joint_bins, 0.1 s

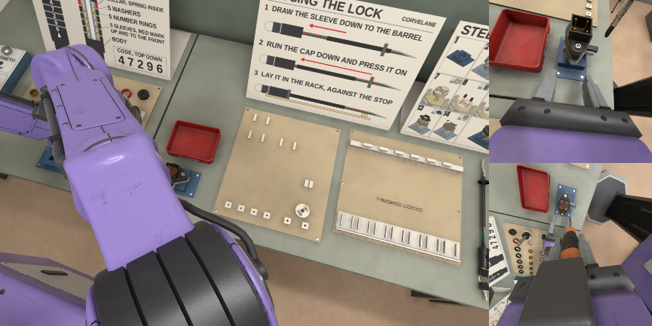R joints 159 -7 51 98 8 -76 139, 366 68 254, 0 0 -100, -88 -48 0, 31. L joints 128 41 14 124 42 -24 45, 392 112 34, 6 -76 -64, -100 -8 0, 50. Torso joints 708. Base. Camera 218 -217 787, 34 13 -93, 34 -94 0

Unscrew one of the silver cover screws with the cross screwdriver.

122 125 125 122 127 129 125 0 128 128 128 127 128 128 128 135 128 128 128 128
